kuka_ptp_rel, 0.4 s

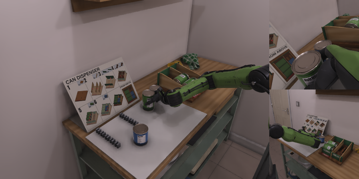R joints -10 62 112 -101 160, 407 -582 867, 61 -50 -62, -63 -78 0, 67, tips 15 6 125, 24 87 125, 6 88 125, -10 42 57. Torso joints 607. Base. Camera 810 326 1541, -28 -81 -52, -94 34 -2

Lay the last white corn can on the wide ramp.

PTP_REL {A1 -0.12, A2 -0.17, A3 -0.17, A4 0.28, A5 0.08}
GRIP(52.0)
SET_thumb({thumb_x 0.1, thumb_y -1.6, thumb_z 0.5})
SET_middle({middle_x 0.3, middle_y 1.0, middle_z 1.0})
SET_ring({ring_x 0.0, ring_y -4.1, ring_z 2.3})
SET_torso({t1 7.7})
